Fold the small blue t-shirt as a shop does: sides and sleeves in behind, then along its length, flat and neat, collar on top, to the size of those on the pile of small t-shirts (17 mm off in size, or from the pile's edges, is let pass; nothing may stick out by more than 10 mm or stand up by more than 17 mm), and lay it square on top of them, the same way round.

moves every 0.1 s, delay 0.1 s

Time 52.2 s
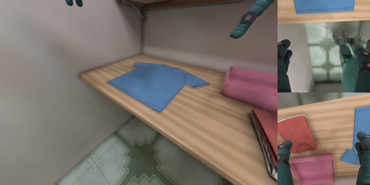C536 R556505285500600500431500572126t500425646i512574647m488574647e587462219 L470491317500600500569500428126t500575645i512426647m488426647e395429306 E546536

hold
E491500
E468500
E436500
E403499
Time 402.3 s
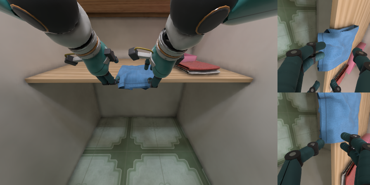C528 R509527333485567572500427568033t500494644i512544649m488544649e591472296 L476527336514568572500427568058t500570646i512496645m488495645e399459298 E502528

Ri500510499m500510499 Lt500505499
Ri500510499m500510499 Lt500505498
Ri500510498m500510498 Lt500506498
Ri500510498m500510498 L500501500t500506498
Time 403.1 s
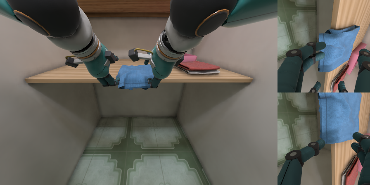C528 R509529333485567573500426567055t500494644i512566646m488567646e591473296 L477529336513567573500426568072t500585641i512496645m488495645e401462299 E502528

R500510500502500500500i500504500m500504500 L500513500502498502500t500504498
R500510500502500500500i500504500m500504500 L500514500501498502500t500500499
R500511500502500500500i500504499m500504499 L501514501502498502500
R501512500502500500500i500505499m500505499 L502515501502498502500t500501500e512511505
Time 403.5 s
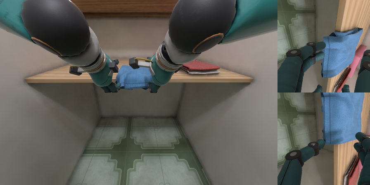C528 R510533333485565575500424565061t500494644i512572646m488572646e590478295 L477535336508566575500425566076t500589639i512496645m488495645e405468301 E502528

R500511500502500500500i500505499m500505499 L502515502502498502500t500501500e512510505
R500511501i500504499m500504499 L503514503502498501500e510511503
R500511503502500500500i500504499m500504499 L502514504502498501500t500501500e509511502
R500512505i500504498m500505498 L502514506t500499500e510506503
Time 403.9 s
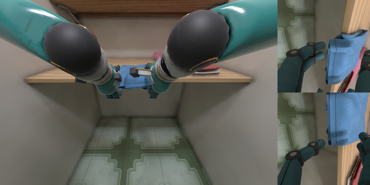C528 R510537334485563576500423564066t500494644i512577645m488577645e590480295 L478540337505564577500423564077t500589639i512496645m488495645e408471302 E502528

R501511506501500500500i500504498 L503512507501499501500e512500505
R501507507502500500500i500504498m500504498 L502508507e513496505
R501503505m500504498 L501504504501499501500e508495504
Ri500502500m500503499 Lt500499501
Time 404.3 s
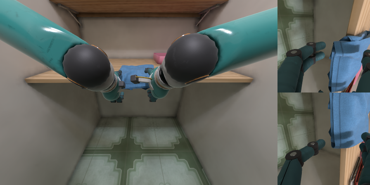C528 R510542336486561578500421562070t500495644i512581643m488582643e589483294 L479546340503562578500422562076t500588639i512496645m488495645e413472304 E502528

hold
R500500500t500501499i500502499
hold
Ri500501499 Lt500508495
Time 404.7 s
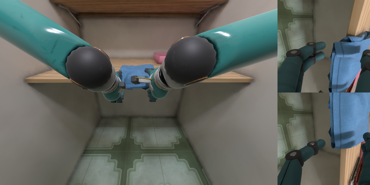C528 R510542337486561578500421561072t500495643i512584642m488585642e589483294 L478546340502562579500421562075t500588639i512496645m488495645e414471304 E502528

Rt500501499 Lt500511492
Lt500511492
hold
hold
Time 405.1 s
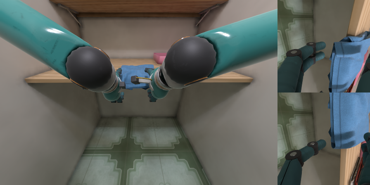C528 R510542337486561578500421561072t500496642i512584641m488585642e589483294 L478546340502562579500421562085t500597632i512496645m488495645e414471304 E502528

Lt500501499
hold
hold
Lt500499501
hold
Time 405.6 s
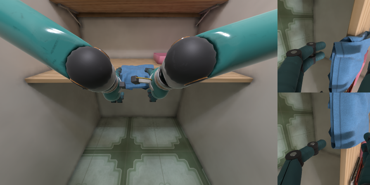C528 R510542337486561578500421561071t500496642i512584641m488585642e589483294 L478546340502562579500421562087t500599631i512496645m488495645e414471304 E502528

hold
R500500502 L500502502
R500500505 L500503505
R500499507 L500504507
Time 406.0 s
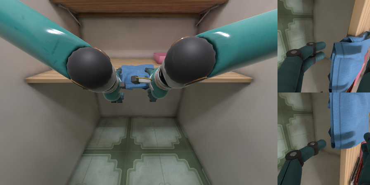C528 R510542337486561578500421561071t500496642i512584641m488585642e589483294 L478546341502562579500421562086t500598632i512496645m488495645e414472304 E502528

R501499508 L500503508
R501499508e500495501 L500502509
R501500508e499495502 L500501510
R500500508 L500500510
